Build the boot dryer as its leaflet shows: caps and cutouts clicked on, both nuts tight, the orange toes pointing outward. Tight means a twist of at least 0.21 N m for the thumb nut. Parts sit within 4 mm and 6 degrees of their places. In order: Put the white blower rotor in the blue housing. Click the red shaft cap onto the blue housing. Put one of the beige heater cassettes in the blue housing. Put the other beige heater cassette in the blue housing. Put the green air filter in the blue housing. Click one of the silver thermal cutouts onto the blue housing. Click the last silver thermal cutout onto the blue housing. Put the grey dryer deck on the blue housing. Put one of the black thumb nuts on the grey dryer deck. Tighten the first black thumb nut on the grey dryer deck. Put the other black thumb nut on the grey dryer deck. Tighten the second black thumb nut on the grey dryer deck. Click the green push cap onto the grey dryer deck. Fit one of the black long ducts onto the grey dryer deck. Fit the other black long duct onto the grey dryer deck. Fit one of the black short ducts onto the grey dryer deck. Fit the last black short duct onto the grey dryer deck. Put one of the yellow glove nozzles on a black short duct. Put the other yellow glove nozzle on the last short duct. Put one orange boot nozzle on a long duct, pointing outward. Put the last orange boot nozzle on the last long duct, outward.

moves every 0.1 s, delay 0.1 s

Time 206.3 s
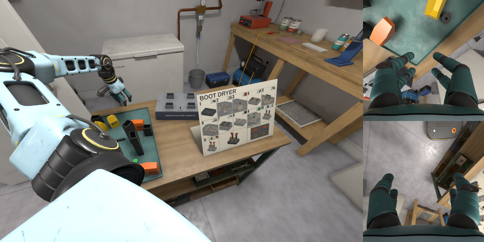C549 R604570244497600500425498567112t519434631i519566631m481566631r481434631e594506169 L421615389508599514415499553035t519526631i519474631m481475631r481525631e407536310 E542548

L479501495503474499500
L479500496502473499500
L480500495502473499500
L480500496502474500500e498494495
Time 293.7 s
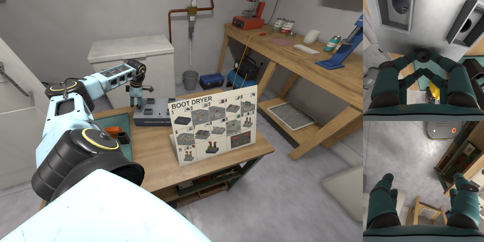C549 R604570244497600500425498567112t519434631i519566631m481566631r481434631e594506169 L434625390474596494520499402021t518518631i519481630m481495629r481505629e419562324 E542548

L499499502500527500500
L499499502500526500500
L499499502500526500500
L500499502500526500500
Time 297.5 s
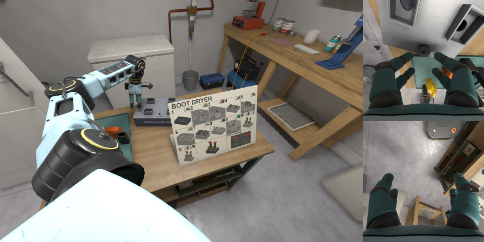C549 R604570244497600500425498567112t519434631i519566631m481566631r481434631e594506168 L434621390476596490534499406038t519527631i519473631m481473631r481527631e419562324 E542548

L502499497501474501500
L501500496500474501500
L501499496500473500500
L502499496500473500500
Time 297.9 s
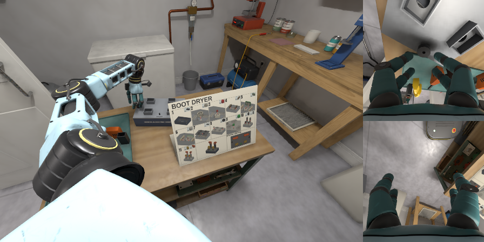C549 R604570244497600500425498567112t519434631i519566631m481566631r481434631e594506168 L435621389479596484559499419038t519527631i519473631m481473631r481527631e422564325 E542548

L502499497501474500500
L503499497501474500500
L503499497500474500500
L504499497500473500500
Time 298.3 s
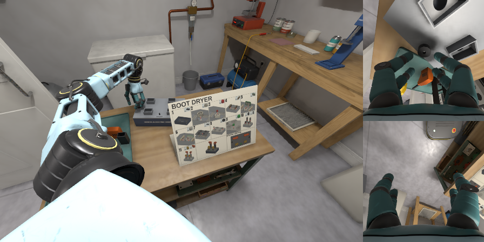C549 R604570244497600500425498567112t519434631i519566631m481566631r481434631e594506168 L436621388485596478580499439038t519527631i519473631m481473631r481527631e423565326 E542548

L504499497500473500500
L503499497500473500500
L503499497500474500500
L503499497500474500500
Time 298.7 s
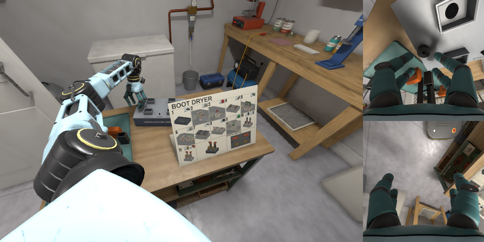C549 R604570244497600500425498567112t519434631i519566631m481566631r481434631e594506168 L437621387492596475594499465038t519527631i519473631m481473631r481527631e424566326 E542548

L503499498500474500500
L503499499500474500500
L503499499500474500500
L503499499500473500500
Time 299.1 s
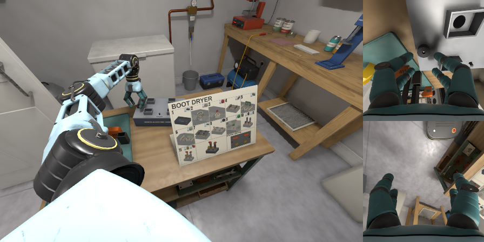C549 R604570244497600500425498567112t519434631i519566631m481566631r481434631e594506168 L438621387499596473600499493038t519527631i519473631m481473631r481527631e424566327 E542548

L504499499500473500500
L503499499500473500500
L504499500500474500500
L503498500500474500500
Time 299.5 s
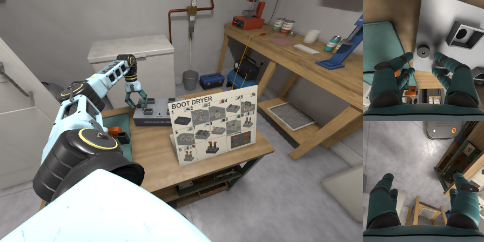C549 R604570244497600500425498567112t519434631i519566631m481566631r481434631e594506168 L440621387507596474598499522038t519527631i519473631m481473631r481527631e424566326 E542548

L503499499500474500500
L502499499501473500500
L502499500501473500500
L502498501500473500500e493498495
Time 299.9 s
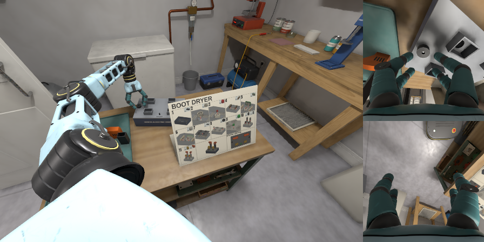C549 R604570244497600500425498567112t519434631i519566631m481566631r481434631e594506168 L441621388514596477587499548038t519527631i519473631m481473631r481527631e421565325 E542548

L503498501500474500500e493498495
L502499501500474500500
L502499501500474500500
L501499501500473500500
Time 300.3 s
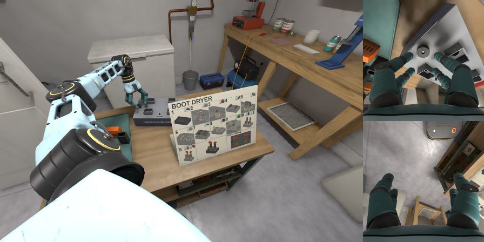C549 R604570244497600500425498567112t519434631i519566631m481566631r481434631e594506168 L442621389519596482570499572038t519527631i519473631m481473631r481527631e419563323 E542548

L501499501500473500500
L501499502500473500500
L501498502500474500500
L500498502500474500500
